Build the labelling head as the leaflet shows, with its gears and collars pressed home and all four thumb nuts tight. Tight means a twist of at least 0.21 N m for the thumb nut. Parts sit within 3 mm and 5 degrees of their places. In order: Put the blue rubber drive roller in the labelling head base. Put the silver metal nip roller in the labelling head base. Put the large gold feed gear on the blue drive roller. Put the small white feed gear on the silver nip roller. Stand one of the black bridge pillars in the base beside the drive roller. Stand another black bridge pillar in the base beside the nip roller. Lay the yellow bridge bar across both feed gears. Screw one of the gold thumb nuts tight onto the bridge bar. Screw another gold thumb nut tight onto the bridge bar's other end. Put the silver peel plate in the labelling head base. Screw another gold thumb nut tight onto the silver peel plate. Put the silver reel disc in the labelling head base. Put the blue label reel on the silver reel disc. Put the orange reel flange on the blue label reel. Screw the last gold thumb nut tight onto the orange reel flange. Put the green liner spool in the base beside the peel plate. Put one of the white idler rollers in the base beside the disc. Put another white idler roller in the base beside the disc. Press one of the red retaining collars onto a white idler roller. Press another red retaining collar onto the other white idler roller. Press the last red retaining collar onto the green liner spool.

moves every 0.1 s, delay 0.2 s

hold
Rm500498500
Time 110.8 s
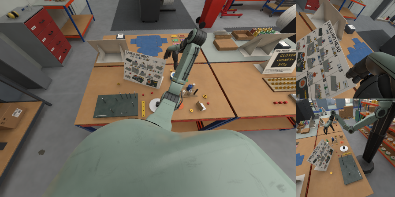C559 R543624402500600500456500590115t519487648i527625649m505626650r484626645e532622319 E474559

Ri497500500m500477498r500488501
Ri495500500m501448482r500451492
Ri493500499m502436455r502430465
Rm502454450r503441438
Rm502480465r504473445
hold
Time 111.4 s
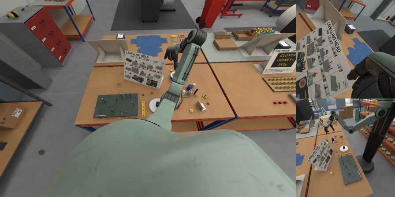C559 R543624402500600500456500590086t519487648i521622649m506563618r484562624e532622319 E474559

Rm500498492r500500491
Ri500501500m500500494
R501498500t500503501i500497500
R502495500500501500500t500507501i500494500
R506494500500502500500t500510501i500491500
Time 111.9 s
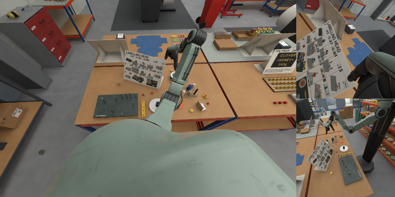C559 R543623402500600500456500590080t520487648i520621650m508552590r487549580e532622319 E474559

R512497500500502500500t500511500i500490500
R520502500500504500500t500510500i500490500
R526508500500505500500t500510500i500490500
R530514500500506500500t500511500i500490500
R534520499500509500500t500511500i500489500
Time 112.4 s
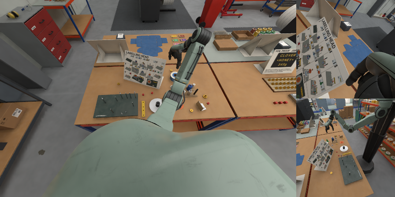C559 R551623403500600500461500592058t520502649i520606650m508553590r487549580e535621319 E474559

R535523499500510500500t500511500i500489500
R535524500501510499500t500510500i500489500
R535525500501511499500t500510500i500489500
R535526500500512499500t499510500i500489500
R534526500500513499500t500510500i500495500
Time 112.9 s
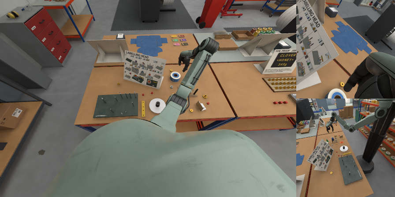C559 R570635402499600500477500597033t520519649i520589650m508553590r487549580e541622314 E474559

R533527500501513499500t500510500i500495500
R533528500501512499500t501503499i501494499m500500499
R532529500500512499500t501512497i502482496m500500497r500500497
R530531500500512499500t500501500i500499500m500500501r499500500
R528532500501512499500t500503500i500499500m500500501r500500501
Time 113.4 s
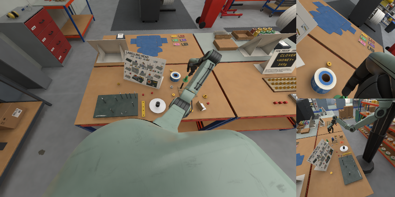C559 R589650402499600499501501600015t520531648i521577650m508552589r487549580e544624310 E474559

R526534500501511499500t499497502i498509502
R524536500501510499500i499505501
R520536500501510499500
R515535500501509499500
R510532501500507499500
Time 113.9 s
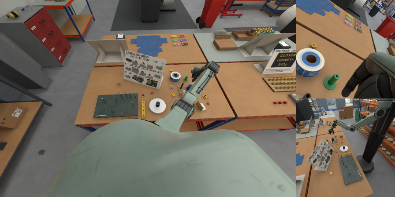C559 R604669402499600500522501598013t519533649i520578650m508553590r487549580e547625307 E474559

R505526501500505499500
R501518501501503499500
R499511500
R500505500500501499500
R500502500
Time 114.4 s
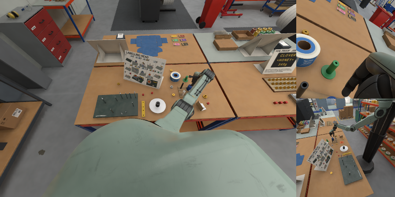C559 R608683402499600500532500595013t519533649i520578650m508553590r487549580e547625307 E474559

R500501500
hold
hold
R500500501
R499501503
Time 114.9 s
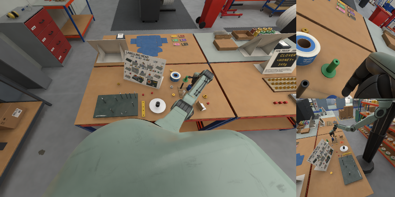C559 R608684402500600500532500595013t519533649i520578650m508553590r487549580e547625307 E474559

R499504504501500500500
R500510504
R500514503
R500511502
R500508500t500504500i500498500
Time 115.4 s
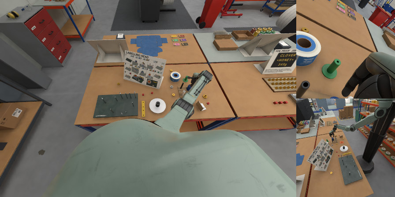C559 R608688404500600500532500595013t519533649i520578650m508553590r487549580e548624308 E474559

R500504500t500508499i501495500
Ri501495500
R500500500t500506500i501494500
R500501500t500504500i500495500
Rt500499500i500495500
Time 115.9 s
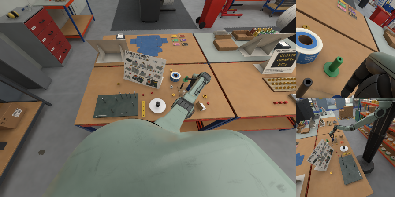C559 R608691404500600500532500595004t519540649i521574650m508552589r487549580e548623309 E474559

Rt500503499i500496499
Rt501511497i502491497m500500497r500500497
Rt502518494i503485494m500500496r500500496
Rt502519494i503484494
R500495499t502516495i502486495m500500496r500500496
R500489500t501510497i501491497m500500496
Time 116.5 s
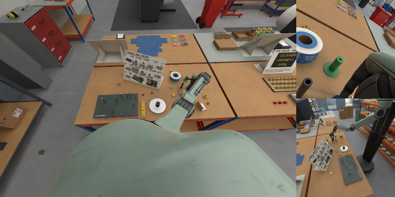C559 R608691404500600500532500595001t519542649i522570650m508553587r487549577e548623309 E474559

R500482500t501508498i500493498m500500496r500500497
R499476500m500500496r500501497
R495468499t501510497i501490497m500500496r500501497
R489462498t502512496i502488496r500501497
R479465496t502513496i503486495m500500497r500501497
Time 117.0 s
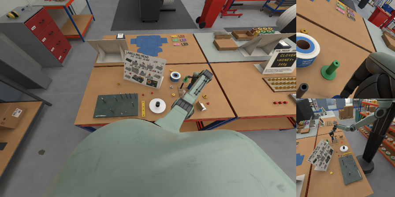C559 R608684404500600501532499595001t519542649i521571650m508553581r487549573e547624308 E474559

R470469495t502515495i503485494m500501497
R463473494t502517495i503483494r500501498
R455478493t502518494i502483494r499501499
R447484491
R440489489t502517494
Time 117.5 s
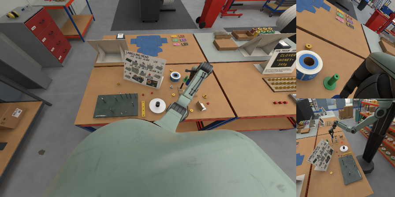C559 R595666402501600501533499595000t519543648i522570650m508554576r487551568e540632305 E474559

R435492489
R433495489
R432497489
R433497489
R433497488
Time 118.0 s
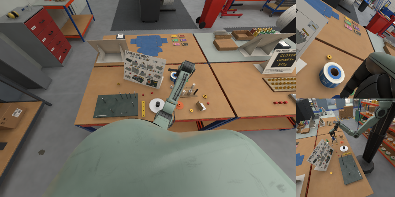C559 R562659396501600501533498594000t519543648i522571650m508554576r486551568e522645299 E474559

R433497488
R432497489
R432497489
R433497489
R433498488
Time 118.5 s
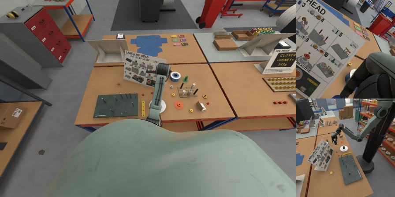C559 R525658390501600501533499594000t519543648i522571650m508554576r486551568e505652292 E474559

R433497489
R433497489
R434497488
R434500488
R434502489
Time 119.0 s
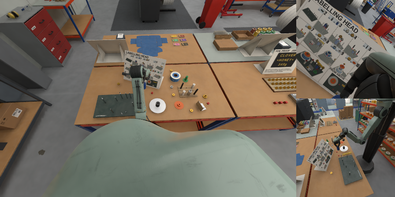C559 R488656384501600501533499595000t519543648i522571650m508554576r486551568e490654288 E474559

R440507490
R449512491
R467514494
R485512497
R496508499
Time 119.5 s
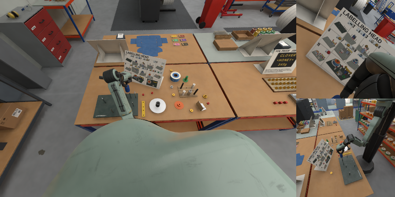C559 R454659378501600501533499595000t519543648i522571650m508554576r486551568e477654286 E474559

R499503500
hold
hold
hold
hold
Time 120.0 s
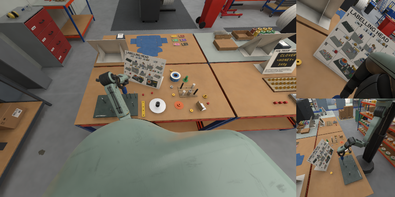C559 R449663377500600500532500595000t519543648i522571650m508554576r486551568e476654284 E473559

hold
hold
R502503499
R503506499
R502506499
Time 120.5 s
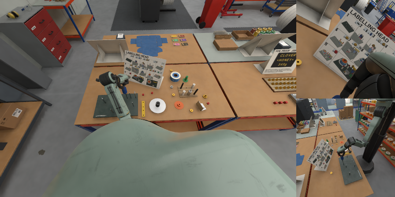C559 R449663378500600500532500595000t519543648i522571650m508554576r486551568e476654284 E473559

R501505500
R500505500
R500504500
hold
Rt503516495
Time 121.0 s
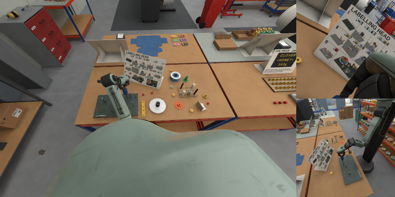C559 R450666377500600500532500595000t519543648i522571650m508554576r486551568e477655282 E474559

hold
hold
R500506499
R500513499501500500500
R499523499502500499500
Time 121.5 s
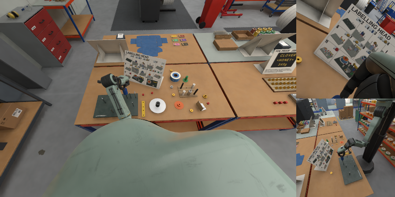C559 R450667377500600500532500595000t520543648i522570650m508554576r486551568e477655282 E474559

R499531498502500499500
R500534498502500500500
R499532498502500500500
R499524498502500499500
R500515499
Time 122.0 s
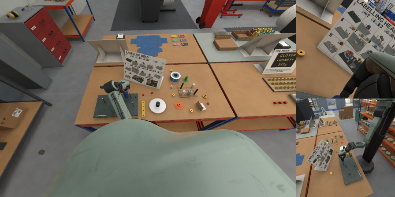C559 R450681377501600503532497595000t520543648i522570650m508554576r486551568e480658275 E474559

R500508500
R500504500
R500502499
hold
hold
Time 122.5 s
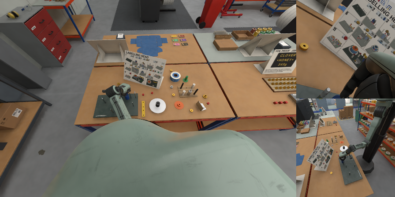C559 R450689377502600504532495594000t520543648i522570650m508554576r486551568e482659272 E474559

Rt502513496i502486495
R500499500t501504499i501495499
R500498500t500499500i500501500
R500497500
R500494500t500499500
R500491500i500501500
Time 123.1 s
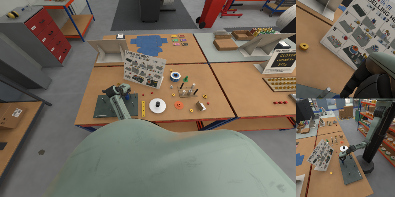C559 R450689376502600504532495595002t520542649i522572651m508554576r486551568e482659271 E474559

R500490500t500497500i499503500
R500490500t500494500i499506500m500499503r500499503
R500494500i499505500m500500505r501498507
Rm500497507r501497508
Rm500499508r501498507
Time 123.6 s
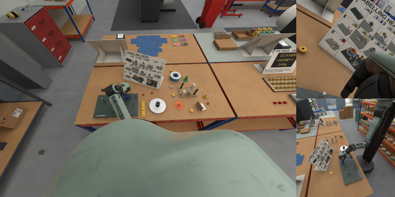C559 R450684376502600505532495594007t520538649i521575650m508553576r486551568e481659273 E474559

Ri500499500m500501505r500499505
R501499500t500499500i500500499m500501505r500500503
R504493500
R509488501t500499500i500501500m500500503r500500501
R524485502t500499500
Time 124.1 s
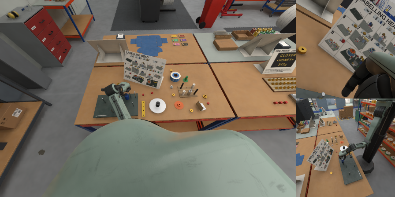C559 R450684376502600504532495594011t520535649i521578650m508553586r487548579e481659273 E474559

R541485503
R554488504
R562492505499500501500
R564496505
R564498506
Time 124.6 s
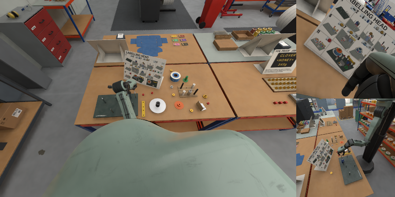C559 R467677378502600504532495595013t519534649i521579650m508553589r487548580e486660273 E474559

R564499506
R564499505
R564500505499500499500
R564500505
R564500506
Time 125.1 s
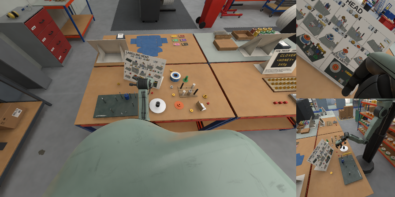C559 R503675381500600503532497595013t519534649i521579650m508553589r487548580e496660273 E474559

R564500505500501500500
R564500505
R564500505
R564500505500500499500
R563500505499500499500
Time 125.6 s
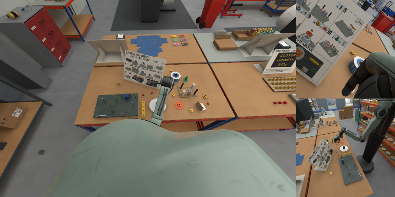C559 R539676383500600502532498595013t519534649i521579650m508553589r487548580e508657280 E474559

R563500505
R564501506
R564503506
R562506505
R556511504500501500500
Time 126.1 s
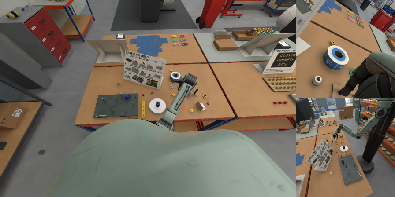C559 R576676386500600500532500595013t519533649i521579650m508553589r487548580e525649289 E474559

R546514504
R528515503
R512513501
R502508501
hold
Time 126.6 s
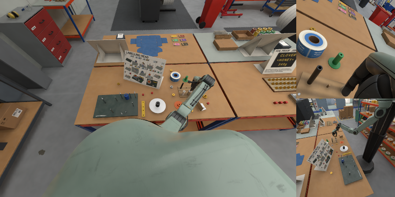C559 R603682388498600500532501595013t519533649i521579650m508553589r487548580e541638295 E474559

R499501500
hold
hold
hold
R500506501
